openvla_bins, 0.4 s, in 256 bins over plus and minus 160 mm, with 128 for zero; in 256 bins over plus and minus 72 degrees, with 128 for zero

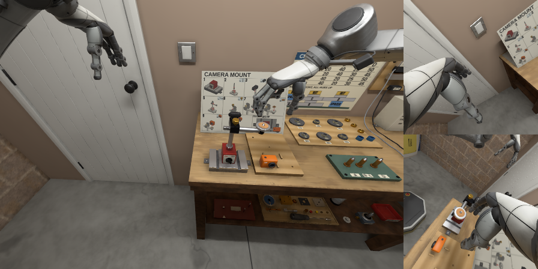R 226 -71 463, 0 77 64, -100 -4 4, 78, tips 11 4 134, 25 98 136, 7 99 136, -11 44 71. L -262 -194 438, 0 77 64, -5 64 -77, 104, tips 9 10 133, 25 -112 135, 7 -113 135, -11 -113 131. Base. Camera 486, 0 -77 -64

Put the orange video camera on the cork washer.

169 146 157 128 128 128 180 128 130 128 128 127 127 128 124 128 128 127 129 128 128 128 128 128 128 255 128 128 128 128 128 128 128 128 128 128 128 128 128 128 128
